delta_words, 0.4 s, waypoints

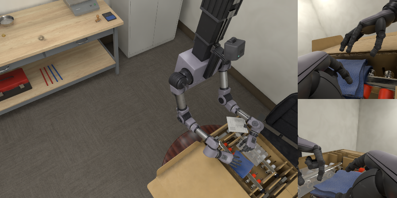R 751 1586 633, 59 74 31, 74 -35 -57, 65, tips 21 34 125, 26 102 125, 5 127 121, -19 131 110, -43 116 93. L 854 1605 699, -36 92 -17, 18 24 95, 21, tips 15 -21 125, 23 -71 125, 5 -43 74, -11 -40 66, -27 -38 59. Base. Camera 1735, 7 82 58, 100 -8 0

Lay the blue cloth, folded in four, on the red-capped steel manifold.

R right 0 close 1t500500500i500500500l500501499 L left 3 up 2 away 42 tipaway 4 ccw 13 tipleft 8 open 1t500500500i500499500m500500500r500500500l500500500 B500500500
